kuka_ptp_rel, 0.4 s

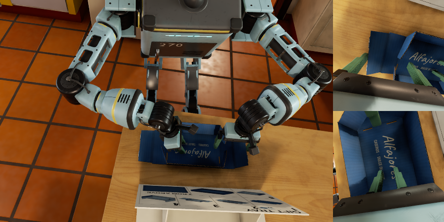R joints 106 30 -80 103 83 -70 -14, 505 -26 17, 4 43 -90, 100 -10 0, 30. L joints 113 35 -81 100 85 -94 58, 523 153 44, 0 -3 -100, -10 -100 3, 110. Torso joints 332. Base. Camera 982 -192 942, -56 11 -82, 6 99 9

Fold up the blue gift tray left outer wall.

R: GRIP(30.0)
L: PTP_REL {A1 -0.39, A2 1.55, A3 3.66, A4 0.29, A5 3.89, A6 1.66, A7 -1.08}
